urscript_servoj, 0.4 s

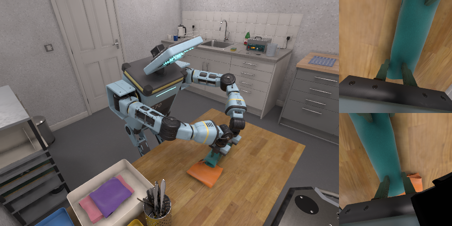R joints 106 -3 -102 55 96 -80 -35, 530 35 801, -15 -1 -99, 99 6 -15, 33. L joints 116 25 -119 78 107 -69 -39, 522 174 790, -21 -2 -98, -97 -6 21, 34. Torso joints 415. Base. Camera 917 -710 1651, -61 58 -54, 71 70 -4
servoj([1.8529, -0.0604, -1.7821, 0.9593, 1.6729, -1.4014, -0.6184]) # right
rq_move(178) # right
servoj([2.0248, 0.4446, -2.0756, 1.3700, 1.8740, -1.2096, -0.6886]) # left
rq_move(177) # left
set_torso([0.415])
set_base([0.000, 0.000, 0.0000])

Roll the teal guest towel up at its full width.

servoj([1.8772, -0.0307, -1.7895, 1.0487, 1.6350, -1.3685, -0.5534]) # right
rq_move(162) # right
servoj([2.0582, 0.4668, -2.0899, 1.4512, 1.8105, -1.1640, -0.6155]) # left
rq_move(159) # left
